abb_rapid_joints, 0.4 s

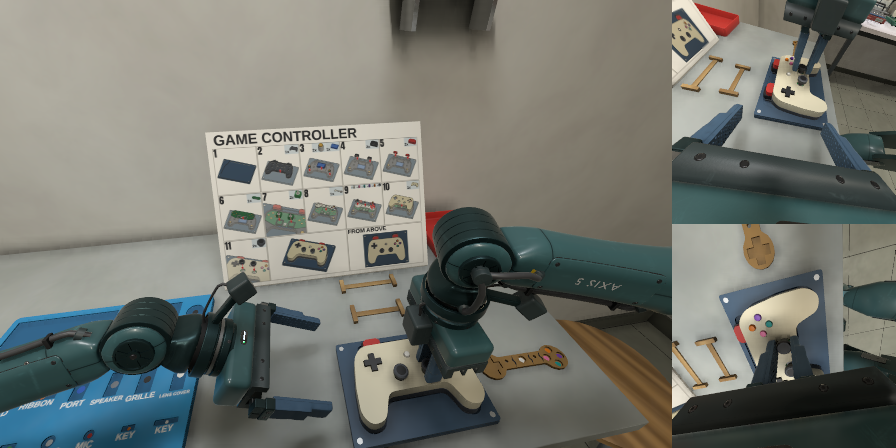R joints 77 42 -79 128 -97 97 -16, 338 -128 55, 0 0 -100, -99 -17 -1, 19. L joints 44 57 -65 133 80 -36 -20, 337 29 63, 14 -85 -50, -99 -16 0, 110. Torso joints 253. Base. Head 0 36. Camera 116 0 448, 81 0 -58, 0 -100 0
T_ROB_R: MoveAbsJ [76.8,42.3,-79.2,127.7,-96.8,97.1,-15.7], vmax, fine, tool0;
T_ROB_R: g_MoveTo 18.6;
T_ROB_L: MoveAbsJ [44.1,57.1,-64.9,132.6,79.9,-36.4,-20.0], vmax, fine, tool0;
T_ROB_L: g_MoveTo 109.7;
Set_torso [253.2];
Set_base [0.0,0.0,0.0];
Set_head [0.0,35.5];

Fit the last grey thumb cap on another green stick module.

T_ROB_R: MoveAbsJ [76.9,42.1,-79.2,127.7,-96.7,97.3,-15.5], vmax, fine, tool0;
T_ROB_R: g_MoveTo 31.6;
T_ROB_L: MoveAbsJ [44.1,57.1,-64.9,132.6,79.9,-36.4,-19.9], vmax, fine, tool0;
Set_base [0.1,0.1,0.0];
